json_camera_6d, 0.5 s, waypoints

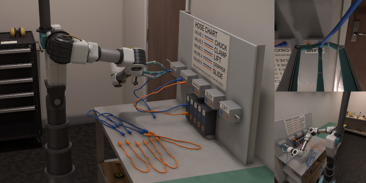R 161 -119 2674, 95 3 31, -18 -76 63, 4, tips 0 -9 200, 9 5 200, -6 3 199. Base. Camera 1025, 1 -94 -34
{"arm": {"position": [0.161, -0.119, 2.674], "rotation": [-0.254, 0.654, 0.713, -0.183, -0.756, 0.628], "gripper": 0.004, "thumb": [0.000, -0.009, 0.200], "index": [0.009, 0.005, 0.200], "middle": [-0.006, 0.003, 0.199]}, "base": [0.000, 0.000, 0.000]}

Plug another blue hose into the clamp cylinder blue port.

{"arm": {"position": [0.184, -0.119, 2.674], "rotation": [-0.250, 0.654, 0.714, -0.182, -0.756, 0.629], "gripper": 0.000, "thumb": [0.000, 0.003, 0.197], "index": [-0.007, 0.000, 0.196], "middle": [-0.003, 0.003, 0.200]}, "base": [0.000, 0.000, 0.000]}
